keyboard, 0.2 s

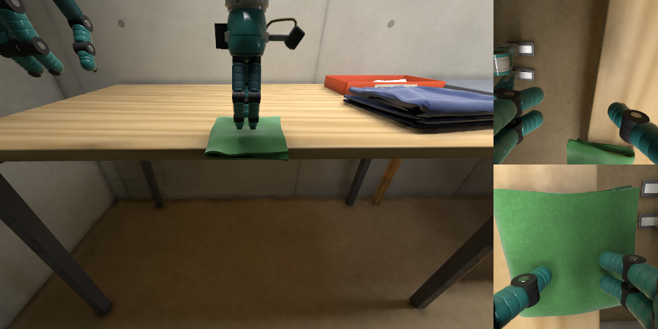R -1 102 334, -1 100 0, 0 0 -100, 41, tips 0 -30 145, 12 28 146, -12 28 146. L -231 12 271, 7 100 -5, -6 6 100, 56, tips 0 37 145, 12 -36 147, -12 -36 147. Base. Head 0 32. Camera 154, 0 53 85, 100 0 0

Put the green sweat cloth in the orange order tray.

R> r1 s1 i1 z2 thumb 0 -1 1 index 0 2 0 middle 0 1 0 L> x1
